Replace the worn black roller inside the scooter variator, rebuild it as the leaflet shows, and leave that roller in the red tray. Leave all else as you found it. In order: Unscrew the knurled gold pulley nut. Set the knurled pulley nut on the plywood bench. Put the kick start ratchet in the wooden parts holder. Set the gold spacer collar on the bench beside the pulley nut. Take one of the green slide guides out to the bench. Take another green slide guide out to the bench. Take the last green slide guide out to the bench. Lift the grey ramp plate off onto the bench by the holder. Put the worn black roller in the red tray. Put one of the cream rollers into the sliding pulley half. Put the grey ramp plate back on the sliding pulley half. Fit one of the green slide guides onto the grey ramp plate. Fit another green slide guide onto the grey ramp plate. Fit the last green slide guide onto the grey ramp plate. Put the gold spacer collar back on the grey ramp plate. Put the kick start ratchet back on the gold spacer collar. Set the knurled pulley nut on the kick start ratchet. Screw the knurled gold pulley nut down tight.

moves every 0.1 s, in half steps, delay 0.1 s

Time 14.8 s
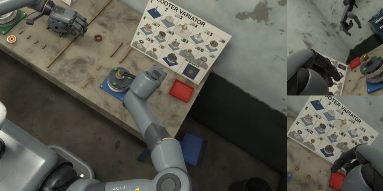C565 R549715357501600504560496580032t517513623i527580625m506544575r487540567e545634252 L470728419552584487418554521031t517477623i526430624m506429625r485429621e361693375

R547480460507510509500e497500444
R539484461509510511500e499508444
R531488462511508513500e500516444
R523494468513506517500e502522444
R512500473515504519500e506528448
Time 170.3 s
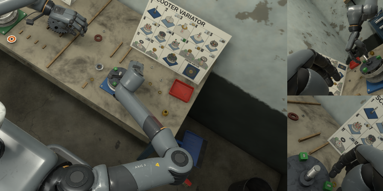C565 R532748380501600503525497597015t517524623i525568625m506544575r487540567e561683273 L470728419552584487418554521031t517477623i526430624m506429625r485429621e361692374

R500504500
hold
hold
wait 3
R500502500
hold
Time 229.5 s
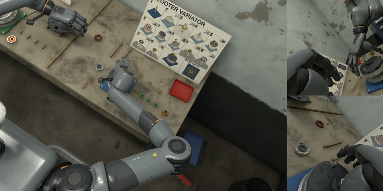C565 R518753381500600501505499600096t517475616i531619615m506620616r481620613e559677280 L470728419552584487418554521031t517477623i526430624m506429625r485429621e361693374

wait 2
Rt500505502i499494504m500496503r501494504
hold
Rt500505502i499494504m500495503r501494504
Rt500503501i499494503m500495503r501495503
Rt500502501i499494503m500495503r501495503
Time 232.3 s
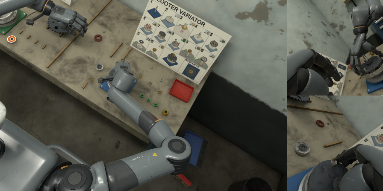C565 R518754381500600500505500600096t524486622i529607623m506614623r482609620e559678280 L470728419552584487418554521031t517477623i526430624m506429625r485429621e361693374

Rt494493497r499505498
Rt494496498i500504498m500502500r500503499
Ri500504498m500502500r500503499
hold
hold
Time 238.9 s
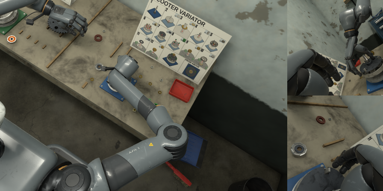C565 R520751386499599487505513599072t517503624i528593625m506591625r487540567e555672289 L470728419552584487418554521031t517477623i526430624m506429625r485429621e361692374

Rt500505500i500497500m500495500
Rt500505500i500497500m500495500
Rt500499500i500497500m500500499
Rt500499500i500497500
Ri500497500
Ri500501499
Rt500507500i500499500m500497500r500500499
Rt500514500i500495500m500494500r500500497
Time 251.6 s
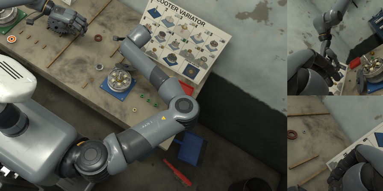C565 R531736410499599486510514598000t516545623i524553625m506551623r486542557e563666310 L470728419552584487418554521031t517477623i526430624m506429625r485429621e356685382

R504508498491486511500t500458502i504540500m500538502r500498509
R504512498489484513500t500460500m500533499
R506514498489482515500t500478498i502518498m500518498r500499504
R504514498489480517500t500490498r500500502
R504514496487480517500
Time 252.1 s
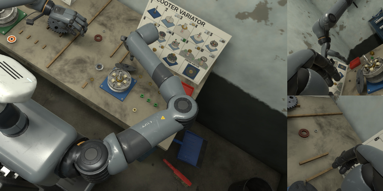C565 R531739409490597477495523597077t517500625i528594625m506594625r487540566e563669312 L470728419552584487418554521031t517477623i526430624m506429625r485429621e356685382

R504514496487480517500
R504512498489480517500
R504514498487480517500
R504516498487480515500
R504522498487480515500
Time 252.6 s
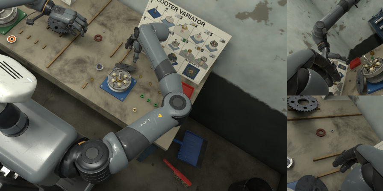C565 R532742408481591462472532591082t517497623i528596625m506597625r487540567e559675317 L470728419552584487418554521031t517477623i526430624m506429625r485429621e356685382

R502528498489480517500
R500536498489480517500
R500538498489482515500
R497534490491488509500
R495530482
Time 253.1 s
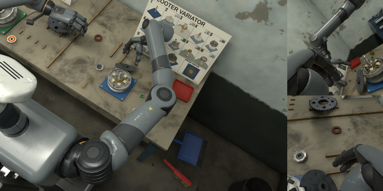C565 R533750407475582449451535580082t517497623i528596625m506597625r487540567e549684327 L470728419552584487418554521031t517477623i526430624m506429625r485429621e356685382

R497522482
R499514486
R501508492
R500502498e504492498
hold
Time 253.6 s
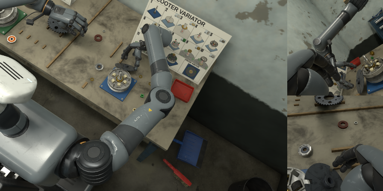C565 R532756403475581447449536578082t517497623i528596625m506597625r487540567e550687326 L470728419552584487418554521031t517477623i526430624m506429625r485429621e356685382

hold
Rt500502500i500499500m500498500
R500500498t500504501i500501500m500499500
R498502498t500509501i500497500m500496500r500500498
R498504496t500501500i500501500m500500499r500499500
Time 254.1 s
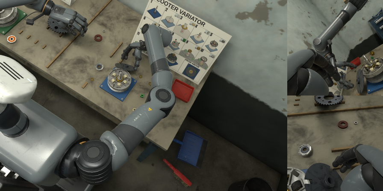C565 R532755403475581447449536578080t517499624i528596625m506596625r487540567e550686326 L470728419552584487418554521031t517477623i526430624m506429625r485429621e356685382

R498504494502500500500t500506500i500498500m500497500r500500499
R499506492t500496499m500501500r500500501
R497506490
R499506492500502500500
R498508494
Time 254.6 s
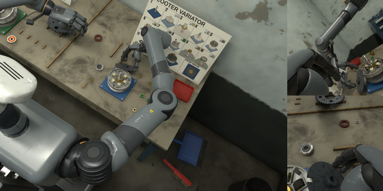C565 R531757402475581447449535578076t517502624i528594625m506594625r487540567e552687324 L470728419552584487418554521031t517477623i526430624m506429625r485429621e356685382

R498508494
R499506492
R499506492
R500506494
R500504496
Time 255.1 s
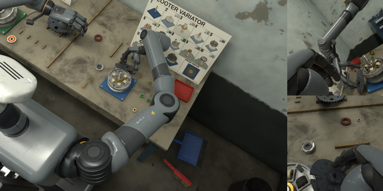C565 R531759400475581448449535579078t517500623i528594625m506595625r487540567e554687322 L470728419552584487418554521031t517477623i526430624m506429625r485429621e356685382

R500502496
hold
hold
R498500500
hold
hold
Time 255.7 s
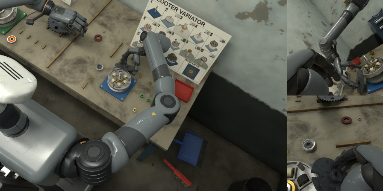C565 R531759399475581448449535579078t517500623i528594625m506595625r487540567e555688321 L470728419552584487418554521031t517477623i526430624m506429625r485429621e356685382

hold
R500502500
hold
R498502498
hold
R500502500
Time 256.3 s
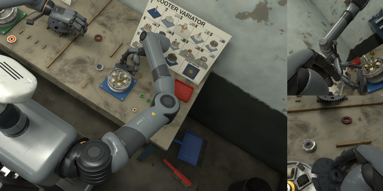C565 R530760399475581448449535579078t517500623i528594625m506595625r487540567e554688321 L470728419552584487418554521031t517477623i526430624m506429625r485429621e356685382

hold
R500500500
hold
Rt500504500i500499499m500497500
Rt500506500i500497499m500495500
Rt500506500i500496500m500495500
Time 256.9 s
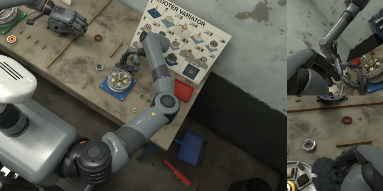C565 R530760399475581448449535579075t517501623i528593625m506593625r487540567e554688321 L470728419552584487418554521031t517477623i526430624m506429625r485429621e356685382

Rt500506500i499494500m500495500
Rt500506500i499494500m500495500
Rt500505500m500495500
Rt500501500i499495500m500495500
Ri500499500m500495500
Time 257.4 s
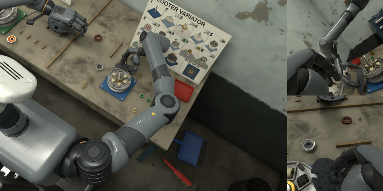C565 R530760399475582448449535579061t517508623i527586625m506587625r487540567e554688321 L470728419552584487418554521031t517477623i526430624m506429625r485429621e356685382

Rm500495500
Rm500495500
Rm500495500
Rt500505500i500497500m500498499
Rt501512500i500494500m500496499r500500497
Rt501519499i499491500m500492499
Ri499491500m500491499r500500497
Rt501517499i499490500m500490499r500500497
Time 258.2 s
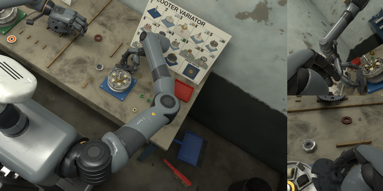C565 R530760399475582448449535579055t517512623i527584625m506585624r487540564e555688321 L470728419552584487418554521031t517477623i526430624m506429625r485429621e356685382

Rt501515498i499489499m500489499r500500497
Rt502516498i499488499m500488499r500500497
R500500498t502517497m500487498r500500497
R500498498i499487499
R500496500r500501497
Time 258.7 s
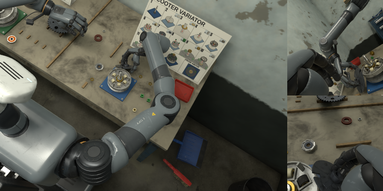C565 R530760399475582448449534579049t517517623i527582625m506583624r487540560e555688321 L470728419552584487418554521031t517477623i526430624m506429625r485429621e356685382

R500494500
R500492500
R500490500r500501499
R498490500
R498490500
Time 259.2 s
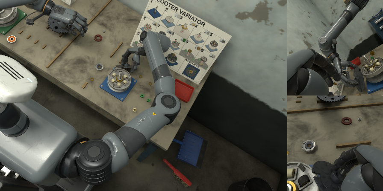C565 R531759399475581448449535579048t517517622i527582625m506583624r487542557e555687321 L470728419552584487418554521031t517477623i526430624m506429625r485429621e356685382

R500490500
R502490500
R500492500
R500494500
hold
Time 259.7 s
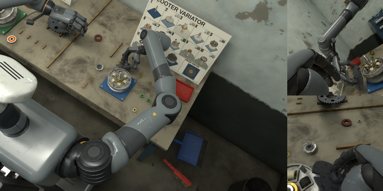C565 R530757399475581447449535579048t517517622i527582625m506583624r487542557e555686320 L470728419552584487418554521031t517477623i526430624m506429625r485429621e356685382

hold
Rt500515499r500501499
hold
hold
hold
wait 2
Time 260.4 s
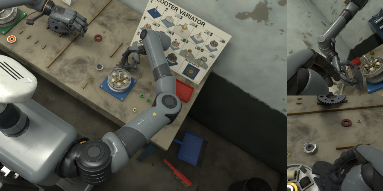C565 R530757399475581447449535579049t516516623i527581625m506583624r486543556e555686320 L470728419552584487418554521031t517477623i526430624m506429625r485429621e356685382

hold
R500492502
R500484504
R502476506t502517498i499489499
R501470508
R501468510502502500500
R499468510504504500500
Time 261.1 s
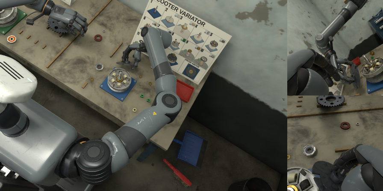C565 R531752400475581448449535579049t516516623i527581625m506583624r486543556e555685321 L470728419552584487418554521031t517477623i526430624m506429625r485429621e356685382

R499476508508508497500
R497482508511512493500e520478478
R496488506513516491500e522478474
R494490506515516493500e522480470
R492494505515516493500
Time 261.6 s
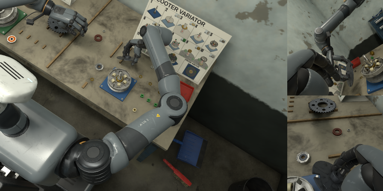C565 R530747403475586456458531585049t516516623i527582625m506583624r486543556e559680317 L470728419552584487418554521031t517477623i526430624m506429625r485429621e356685382

R492494505515516493500
R494492506515516491500
R494492506515516491500
R494492506515516493500
R494492506515516493500
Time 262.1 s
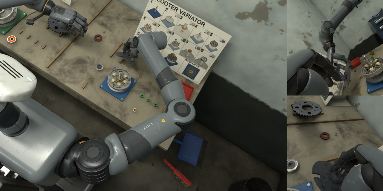C565 R528746405476593472474521594049t516516623i527582625m506583624r486543556e564676310 L470728419552584487418554521031t517477623i526430624m506429625r485429621e356685382

R494492506515518493500
R492492505515516491500
R492494505515516491500
R494494506513516493500
R494494506513516493500
